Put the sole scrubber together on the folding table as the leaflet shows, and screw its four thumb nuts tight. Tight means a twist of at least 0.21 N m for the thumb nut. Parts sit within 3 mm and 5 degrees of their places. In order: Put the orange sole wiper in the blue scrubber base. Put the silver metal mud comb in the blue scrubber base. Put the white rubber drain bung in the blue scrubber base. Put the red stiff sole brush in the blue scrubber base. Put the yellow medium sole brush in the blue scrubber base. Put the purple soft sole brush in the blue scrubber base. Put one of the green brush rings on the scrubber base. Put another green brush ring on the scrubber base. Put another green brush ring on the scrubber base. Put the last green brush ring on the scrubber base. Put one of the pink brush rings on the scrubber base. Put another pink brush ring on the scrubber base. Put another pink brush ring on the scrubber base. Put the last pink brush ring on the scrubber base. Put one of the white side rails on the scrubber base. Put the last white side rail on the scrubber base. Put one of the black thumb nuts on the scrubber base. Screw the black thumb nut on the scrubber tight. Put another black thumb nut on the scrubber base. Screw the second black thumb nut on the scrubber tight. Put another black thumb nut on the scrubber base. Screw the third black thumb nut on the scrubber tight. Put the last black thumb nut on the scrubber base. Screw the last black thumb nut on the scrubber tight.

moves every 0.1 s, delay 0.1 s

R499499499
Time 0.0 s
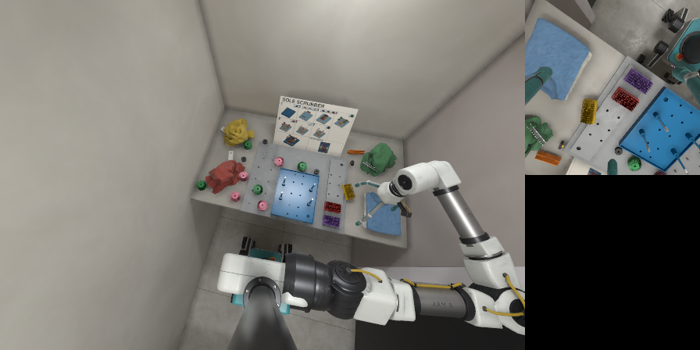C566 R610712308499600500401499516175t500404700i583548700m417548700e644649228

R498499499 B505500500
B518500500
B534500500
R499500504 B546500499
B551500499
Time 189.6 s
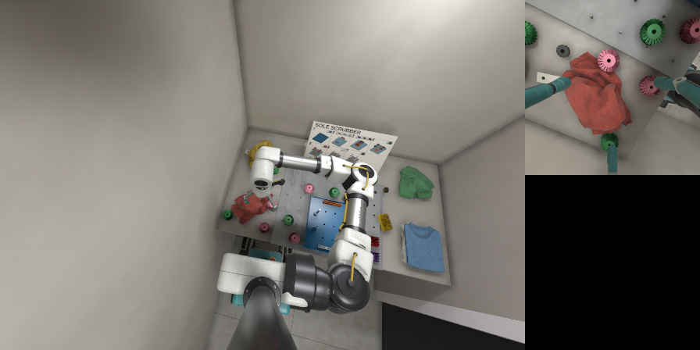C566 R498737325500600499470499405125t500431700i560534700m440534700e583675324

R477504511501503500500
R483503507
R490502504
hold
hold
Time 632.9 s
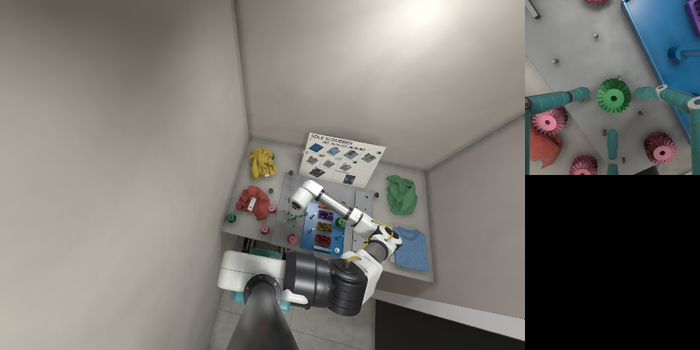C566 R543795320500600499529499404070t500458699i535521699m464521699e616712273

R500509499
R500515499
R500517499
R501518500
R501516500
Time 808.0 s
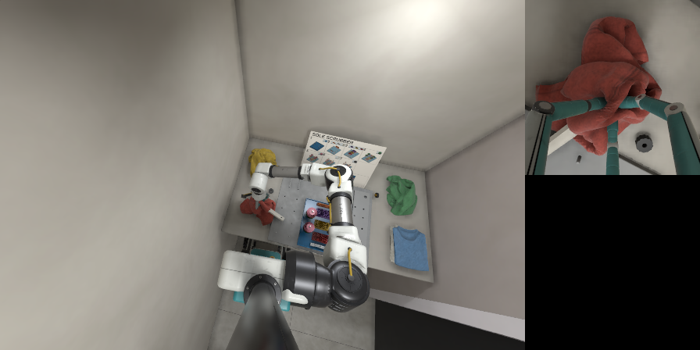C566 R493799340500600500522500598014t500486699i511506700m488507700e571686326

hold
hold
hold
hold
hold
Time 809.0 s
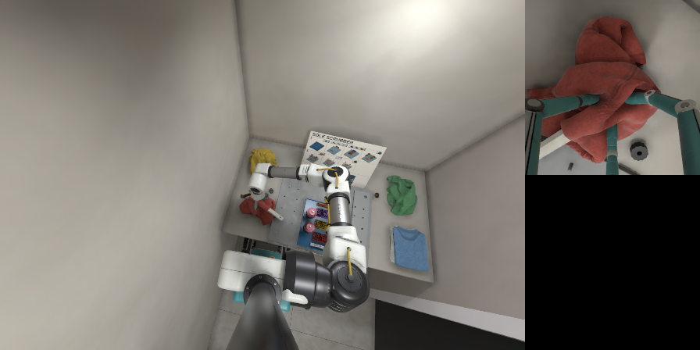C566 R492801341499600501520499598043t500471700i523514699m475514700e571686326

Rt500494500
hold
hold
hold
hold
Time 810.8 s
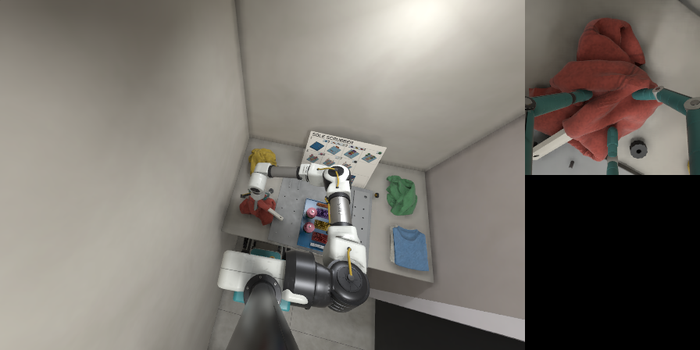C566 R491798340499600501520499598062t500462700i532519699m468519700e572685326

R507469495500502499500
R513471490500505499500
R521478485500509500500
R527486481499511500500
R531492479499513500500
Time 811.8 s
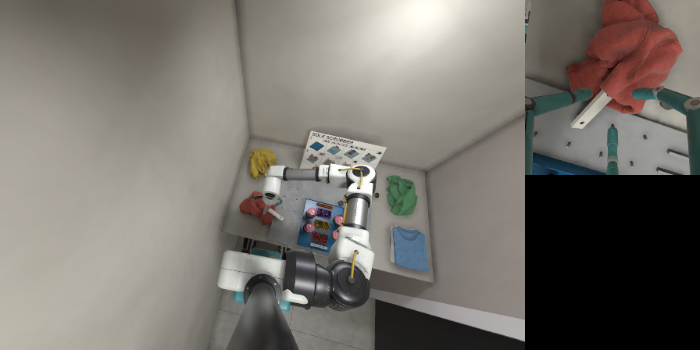C566 R509787330500600501545499589062t500462700i532519699m468519700e591678321

R514506491500508500500
R510505493500506500500
R506502495500504500500
R502501497
hold
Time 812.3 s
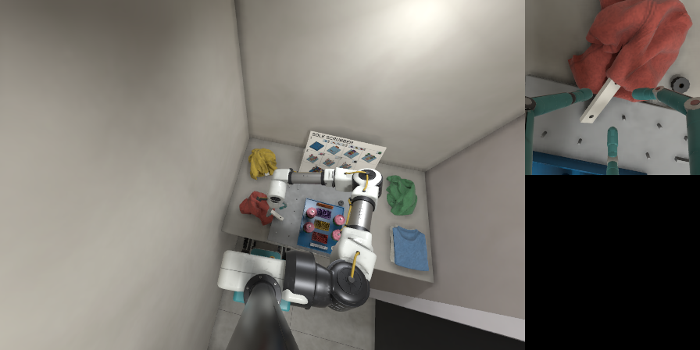C566 R514789327500600501552499585062t500462700i532519699m468519700e595679319

hold
hold
Rt500493500i491495500m509494500
hold
hold
hold
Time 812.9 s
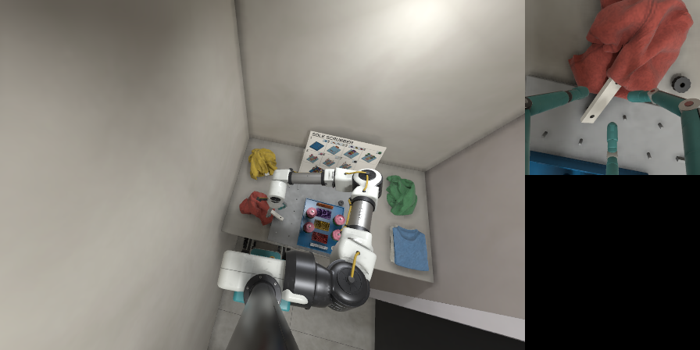C566 R514789327500600501552499585054t500456700i524514699m476513700e595679319

Rm501500500
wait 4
R502502499499501501500
R505506499498502503500
R509511498497503506500
R513514498497504508500
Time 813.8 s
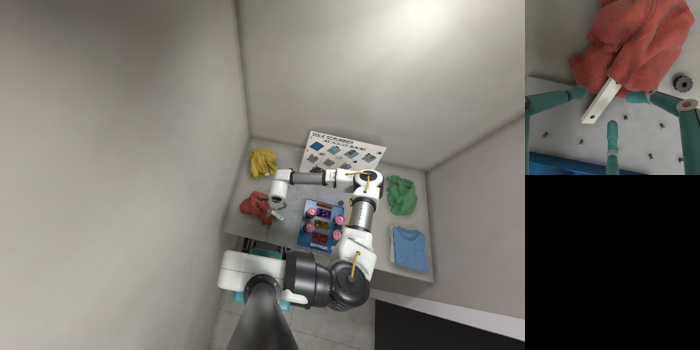C566 R515791327498600500553501585053t500455700i523514699m477513700e596679318

R515517497496505509500
R515519497496505509500
R511521497497503507500
R507521498498502505500
R502519498e503509494
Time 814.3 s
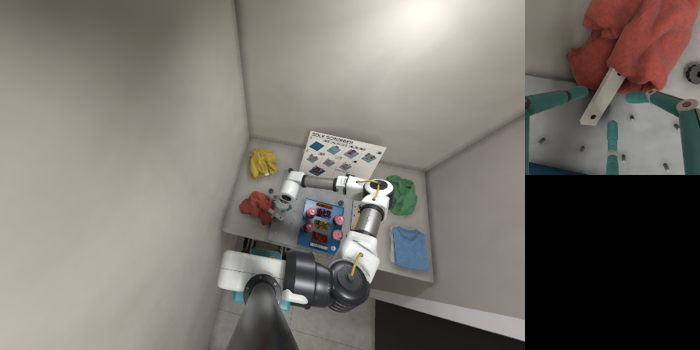C566 R519798326487599495557512581053t500455700i523514699m477513700e605683310

R501516499
R499512499
R499509499
hold
hold
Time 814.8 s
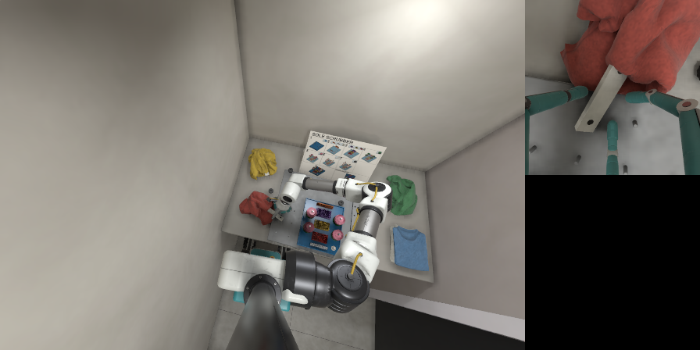C566 R520804326485599494557513581053t500455700i523514699m477513700e605687309

hold
hold
Rt500516500
hold
hold
hold
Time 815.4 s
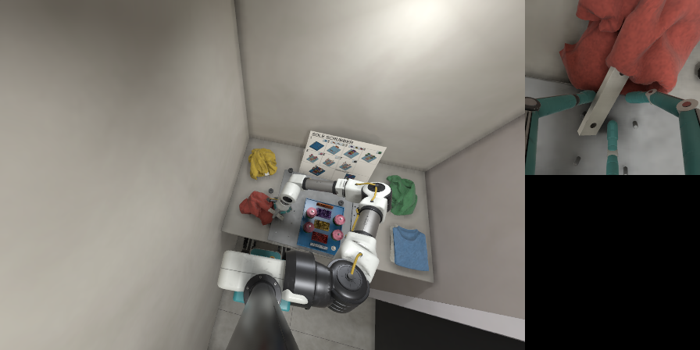C566 R520804326485599494557513581043t500471700i523514699m477513700e605687309

hold
hold
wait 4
Rt500484500
hold
hold
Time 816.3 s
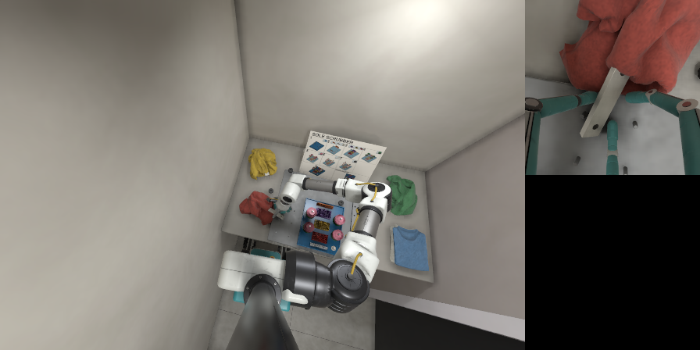C566 R520804326485599494557513581048t500463700i523514699m477513700e605687309

hold
hold
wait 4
R499499500498500501500
R499499500496499502500
R499499501492498504500
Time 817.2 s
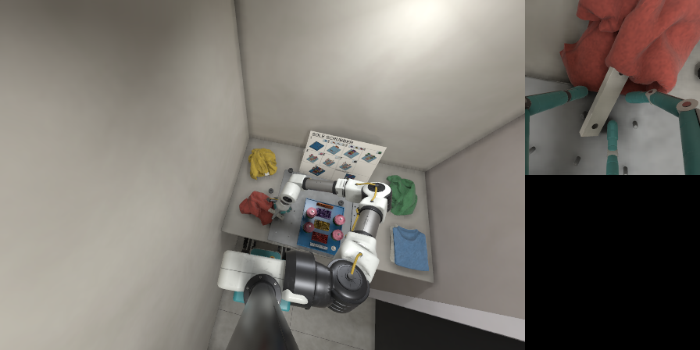C566 R520804326485599493557514581053t500455700i523514699m477513700e605687309

R499499502490497506500
R500499503488497507500
R500500502487497507500
R500501503486496508500
R499501503485496508500
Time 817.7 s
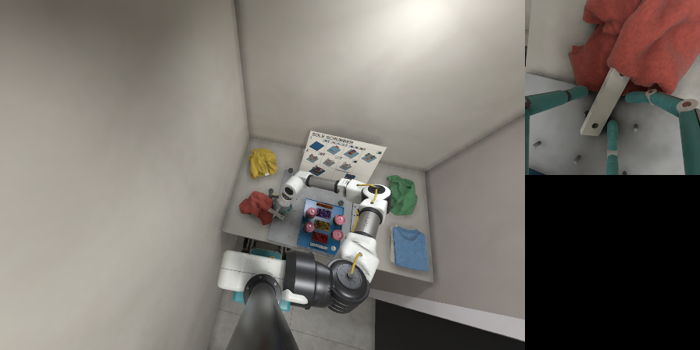C566 R519804326477595478552531580053t500455700i523514699m477513700e605690307

R499502502486496508500
R498502502487497507500
R498503500490498506500
R498503500491498505500m499502501
R499502499493498504500m498504501
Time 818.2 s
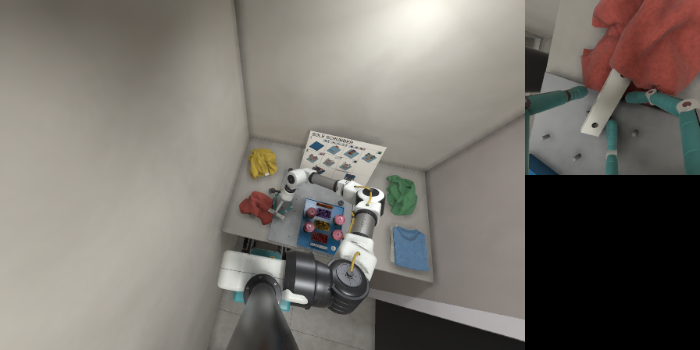C566 R519804326470587460545550574052t500455700i523514699m477511699e601696306

R498502499m498506502
R498502499497499502500m496508502
Rm496510503
Rm496511503
R499502498m496512503
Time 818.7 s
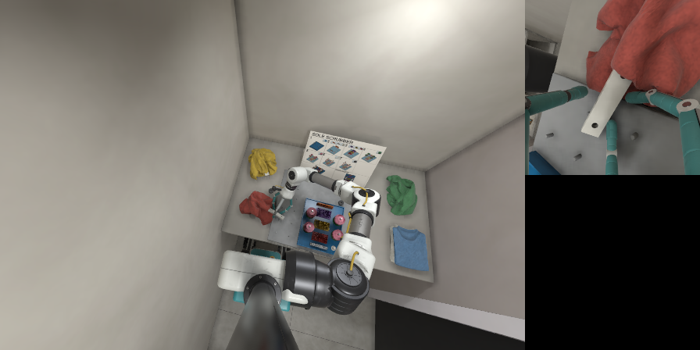C566 R518804326467583454541556572052t500455700i523514699m477512699e599698307

Rm496513503
Rm496514503
hold
Rm498504501
R499502498
R499501498
R499500498m498505501
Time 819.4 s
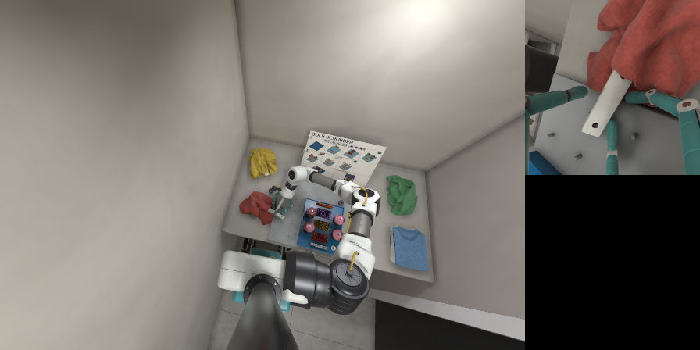C566 R518804326467583454541556572052t500455700i523514699m477513699e599698307

hold
hold
Rt500507500
Rt500503501
Rt500503501
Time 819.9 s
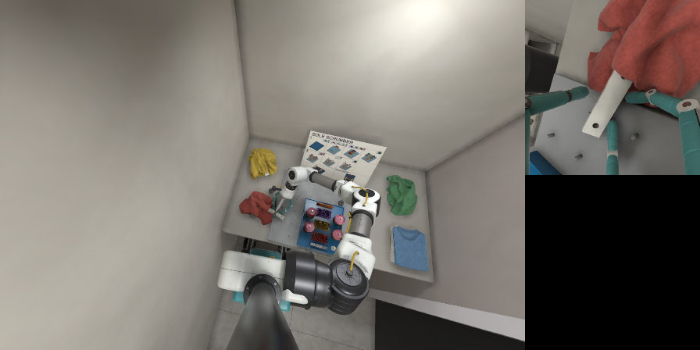C566 R518803325467583454541556572050t500460700i523514699m477514700e600698307

R499501499501500499500t500503501
Rt500505500
Rt500505500
Rt500505500
Rt500505500
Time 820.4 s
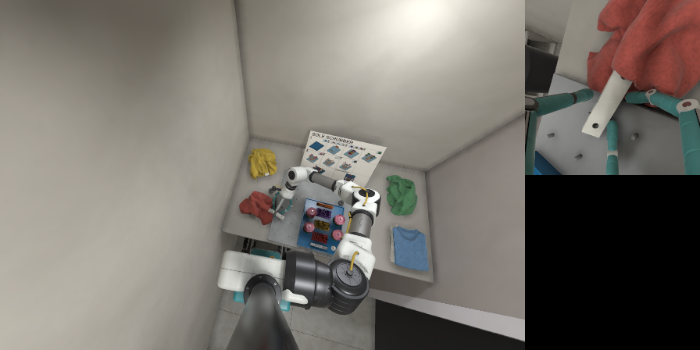C566 R518803326468583455541556572046t500465701i523514699m477513700e600697307

Rt500505500
Rt500505500
Rt500505500
Rt500505500
Rt500505500
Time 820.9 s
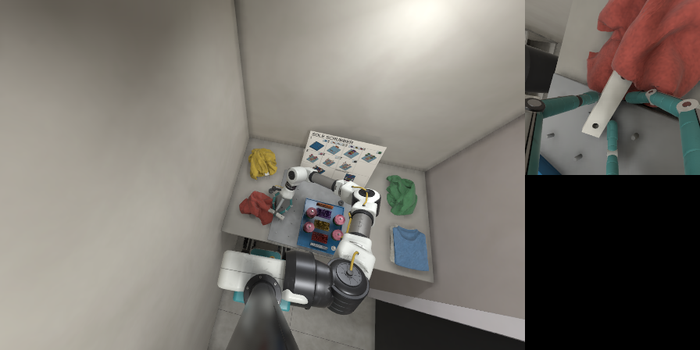C566 R518803325468583455541556572041t500473701i523514699m477513700e600697307

Rt500505500
Rt500505500
Rt500505500
Ri500499500
R500501498502500499500i500497500m499503500
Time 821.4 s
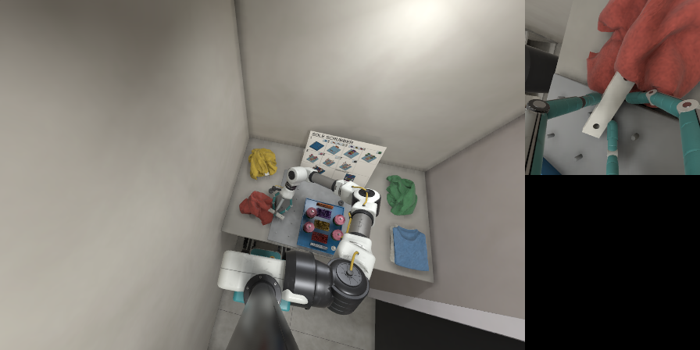C566 R518803325468583455541556572039t500476702i523515700m476514700e600697307

R499501498504500497500t500504499i500496500
R499501497507500496500i500495500
R498500496509500495500i500495500m498504501
R498500496510500494500
R498500496511500493500
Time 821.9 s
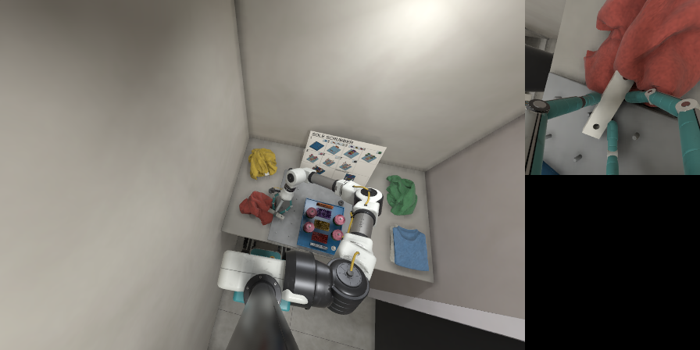C566 R518804325472588462544547576039t500476702i524513700m477514699e602695307

R498500496511500493500
R498500497511500493500
R498501496511500493500e501487507
R498501497510500494500
R498501497508500495500
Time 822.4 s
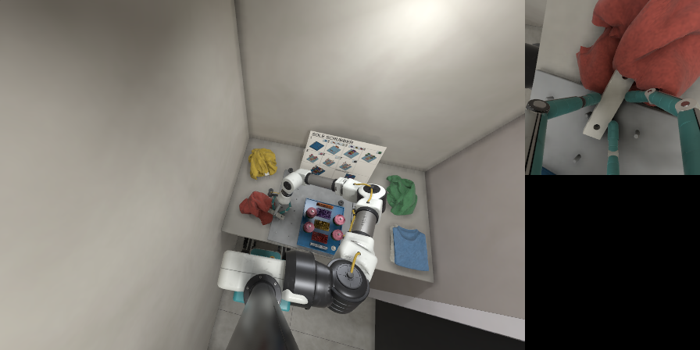C566 R518804325480595475548532582039t500476702i524512700m477514699e602690310

R498501498507500496500
R499501498505500497500
R498501498504500498500
R499501499
hold
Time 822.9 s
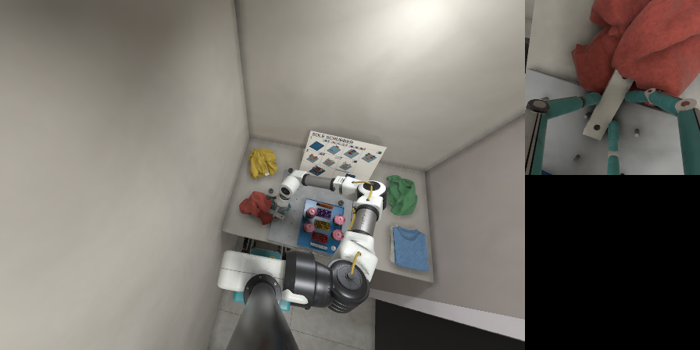C566 R518804325484597481549525584039t500476702i524512700m477515699e602688311

hold
hold
hold
hold
hold
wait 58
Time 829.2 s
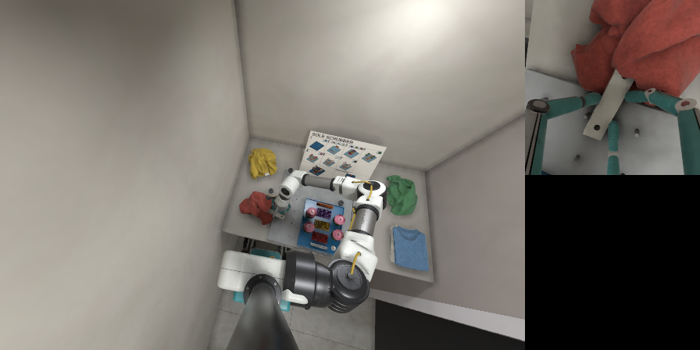C566 R518804325484597481549524584039t500476702i524512700m477515699e602688311

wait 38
R497501501501500499500
R494500502502500499500
R490500503504500498500
R486500504505500498500
R483501505507500497500
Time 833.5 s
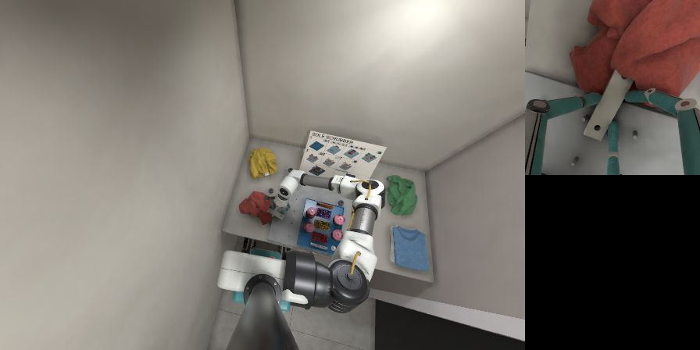C566 R517804326486597483549522584041t500476702i524512700m476516699e601688312

R482502506508500496500
R482502506509500496500
R483502505508500496500
R485501504507500497500
R487501503506500497500
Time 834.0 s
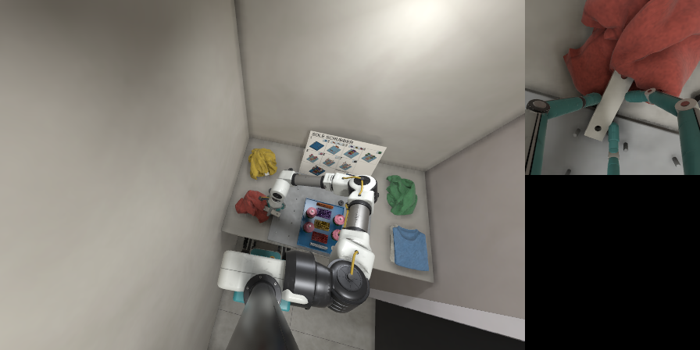C566 R510805329491599494550510586041t500476701i524512700m475517699e593687317

R490501502505500498500
R492501502504500498500
hold
hold
R498500500i499502499
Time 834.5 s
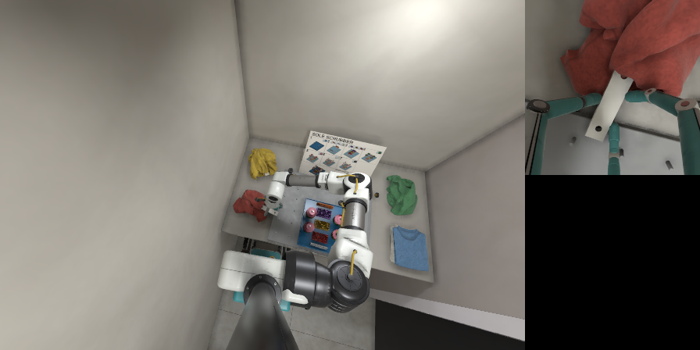C566 R508805330494600498550505586041t500476701i524512700m475517700e590687319

Ri498503499
Ri497504498
Ri498502499
Ri500499500
Rt500501500i502498501
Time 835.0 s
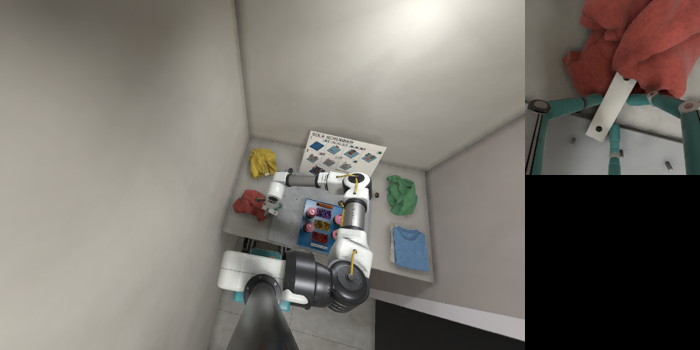C566 R508805330494600498550505586040t500478701i521516698m475518700e590687319

hold
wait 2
Ri500498500
R499499499i501496501
Ri501495501
Ri501495501m500500501
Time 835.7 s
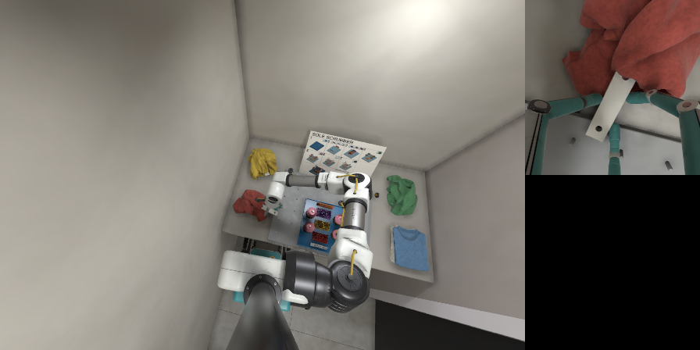C566 R508805330494600498551505586041t500477701i523513700m475518700e590687319

Ri501495500
Ri500496499
hold
hold
Rt500517497i499503499
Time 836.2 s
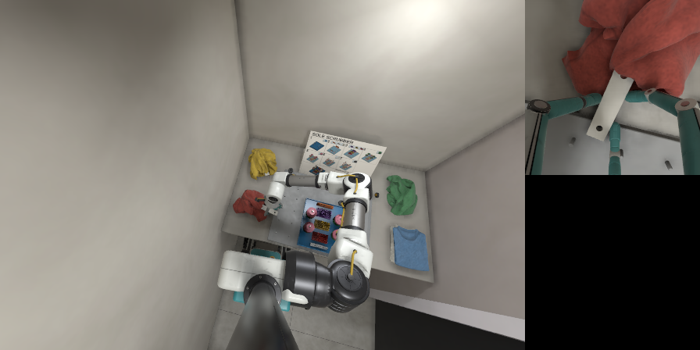C566 R508805330494600498551505586041t500477701i524512700m476518701e590687319

Ri498504499
Rt500515497i498503499
R499499500t500509498i498496499m499495500
Rt500507498i498490499m500493500
Ri499484499
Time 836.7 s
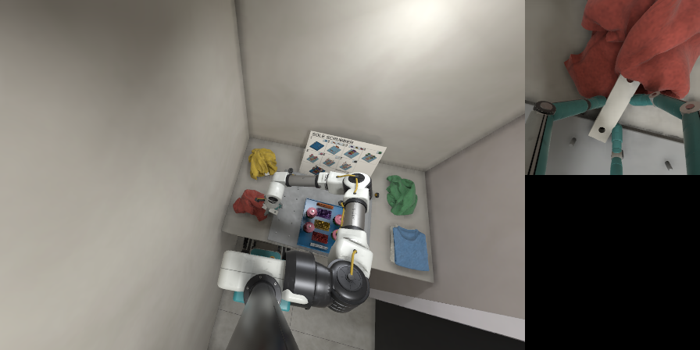C566 R508805330494600498550505586040t500484701i523519699m476522701e590687319

hold
hold
Ri499497500m499497500
Rm499498500
Ri497496499m499499500
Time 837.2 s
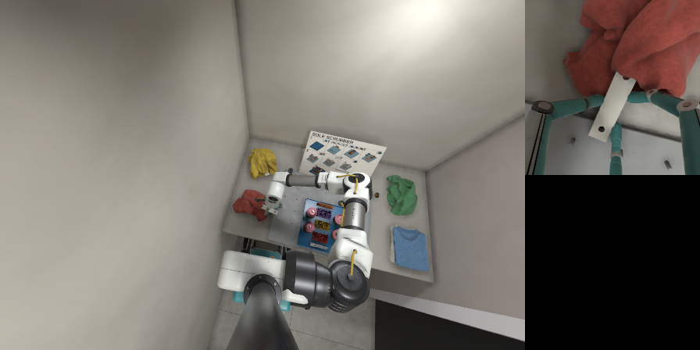C566 R508805330494600498551505586040t500482702i524516700m476521701e590687319

Ri497493498
Ri497490498
Ri497487498m500499501
R499497499
R498493499
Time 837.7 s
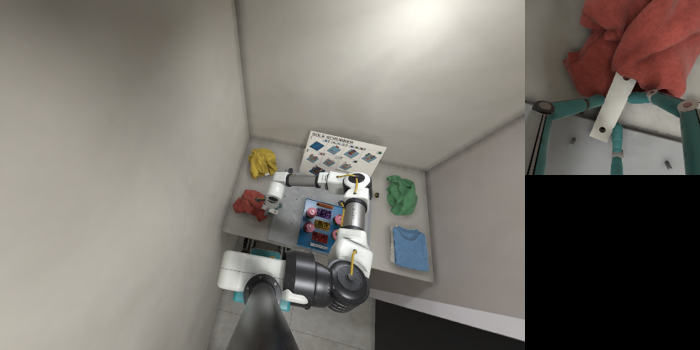C566 R508805330494600498551505586040t500482701i524514700m477523701e590687319

R497487500
R496481501
R496476501
R496472501e504482505
R495469501
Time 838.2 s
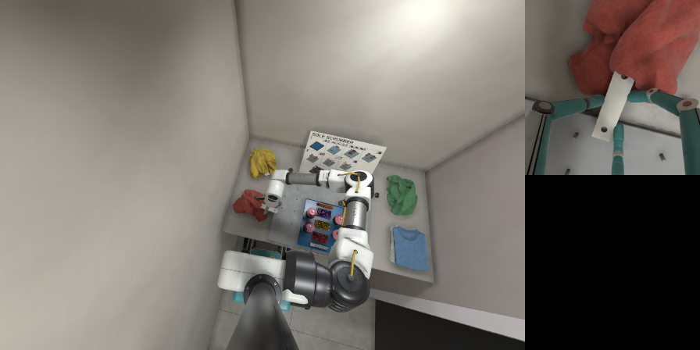C566 R507798330493600499550505586040t500482701i525514700m478523702e591683320

R495468502
R494469502
R495472502
R495476501
R496480500
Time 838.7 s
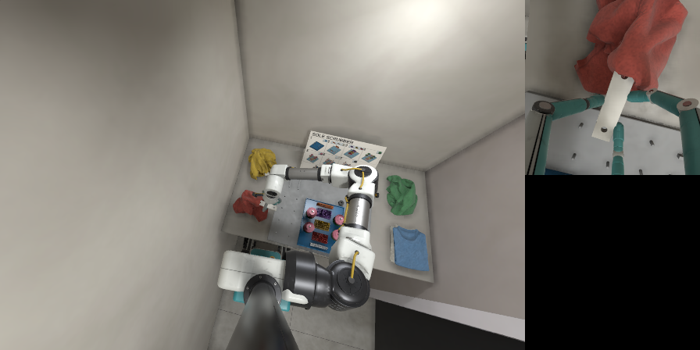C566 R506786331494600499551504586040t500482701i525514700m478523702e591676322

R496484500
R497487499
R498491499
hold
hold
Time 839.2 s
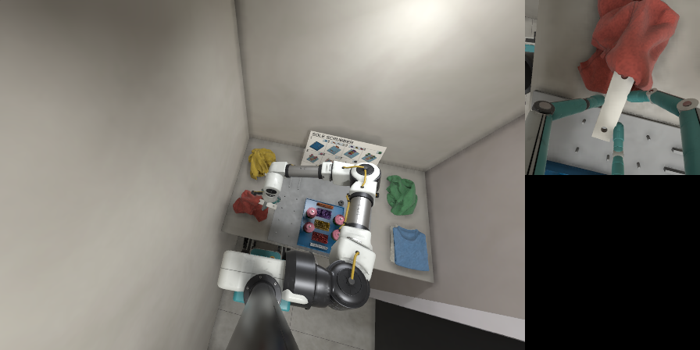C566 R505782331494600498550505586040t500482701i525514700m478523702e592674322

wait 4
R503500499500499500500
R508501499500497500500
R515503500500496499500
R520504500500494499500
R525506501501493498500
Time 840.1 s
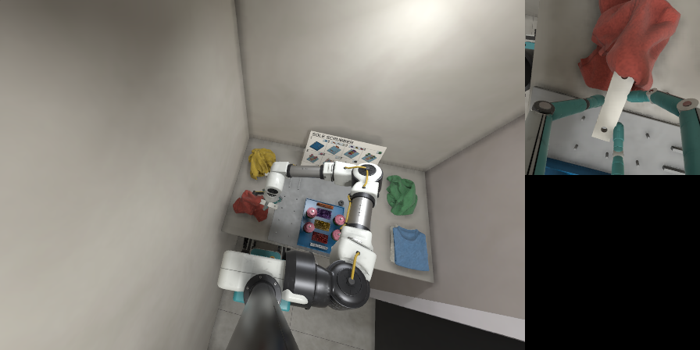C566 R508782332494600498548504588040t500482701i525514700m478523702e594673321

R528508501501492498500
R529508501501492498500
R529508500500492498500
R529507500500492497500
R529508501500491497500
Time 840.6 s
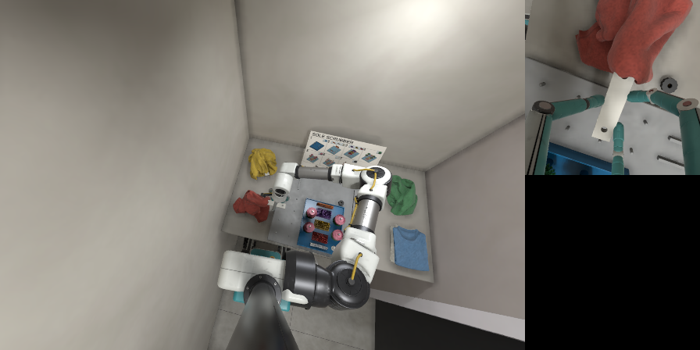C566 R520786332497600498538503592040t500482701i525513700m478523702e601672317

R528510501501489497500
R528512502501488497500
R527515501501486497500
R526517502501486497500
R522518501501487498500e506501495
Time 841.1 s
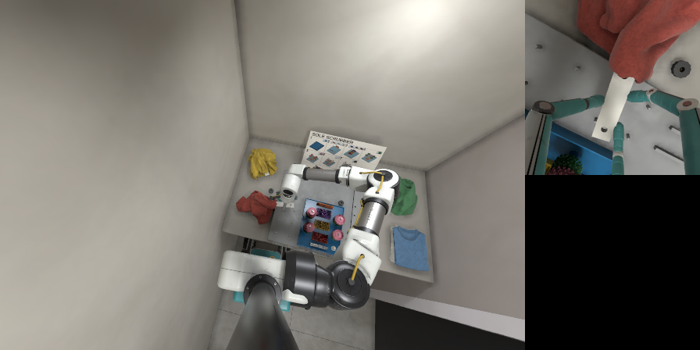C566 R532791333501600499523501597040t500482701i525513700m478523702e606672314

R517518501501490498500
R511517501501493499500
R507516500
R504513499
R502509498
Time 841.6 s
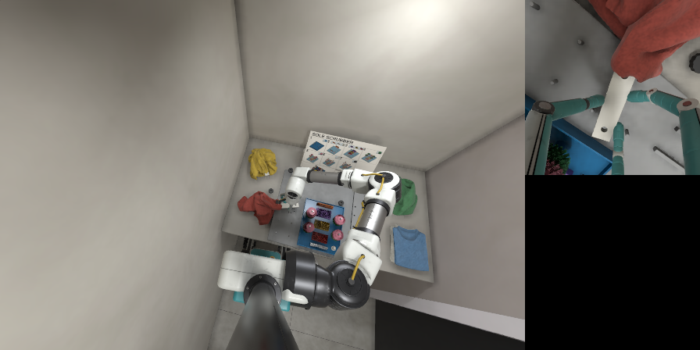C566 R538797333502600500512500599040t500482701i525513700m478524702e606673313

R500505497
R500502498
hold
hold
hold
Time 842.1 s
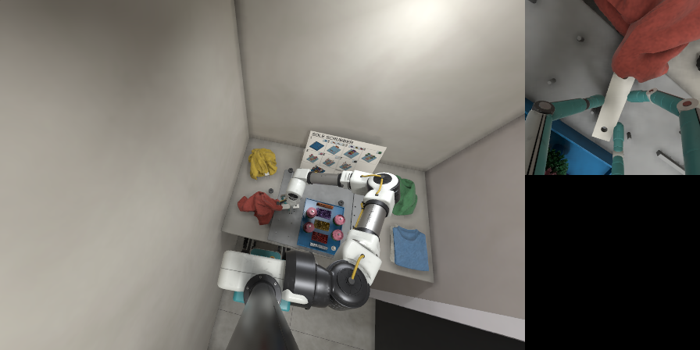C566 R538800333502600500511499599040t500482701i525513700m478524702e606674313

hold
R500501500
R500503501
R501505501
R501506500
R500506500
R499506500
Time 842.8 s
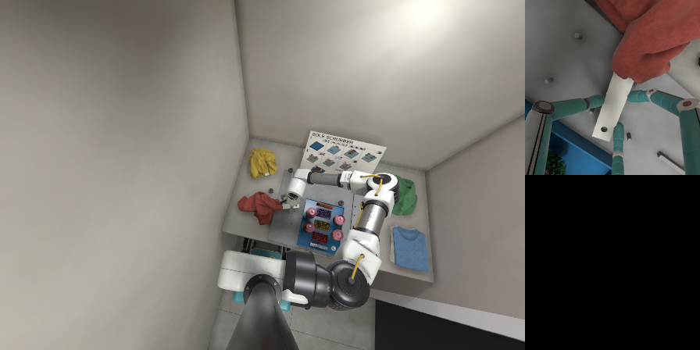C566 R539802333502600500511500599040t500482701i525513700m478524702e606676313

R499506500
R499505500
R500504499
R500502499
hold
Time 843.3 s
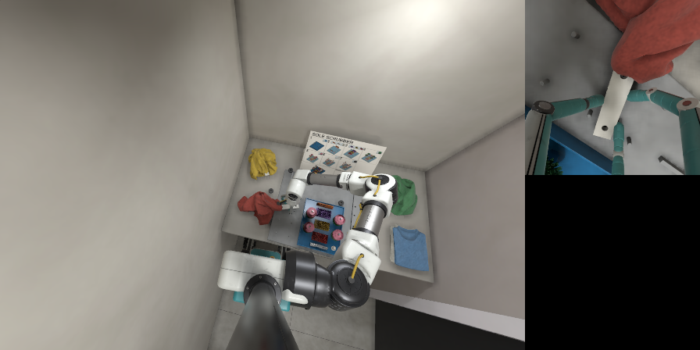C566 R539804334502600500511500599040t500481702i526513700m478524702e606677313

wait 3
R500501499
R500502499
R500503499
hold
hold
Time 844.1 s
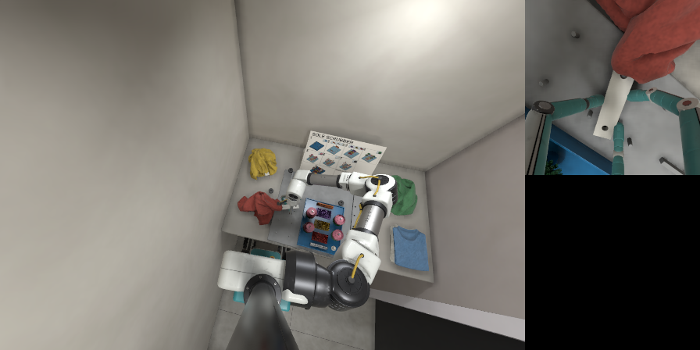C566 R539805334502600500511499599040t500481702i526512700m478524702e606677313

hold
Ri495502499m499498500
Rt500489500i505506500m497502500
Rt500489499i510508499m495502500
R499500500i514505499m494503500
